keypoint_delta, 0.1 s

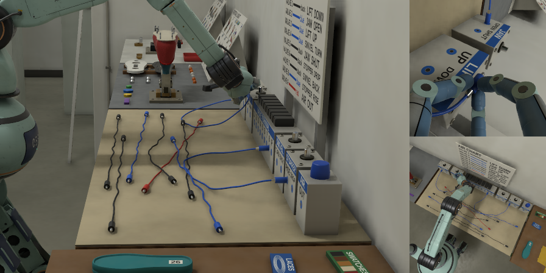R 133 435 2041, 30 39 87, 31 -90 30, 9, tips 0 -14 145, 7 4 143, -12 8 145. Base. Camera 1344, 1 28 96, 100 -2 0

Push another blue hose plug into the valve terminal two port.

R503503501503492502497508497t500503499i500501500m503495498 B500500500
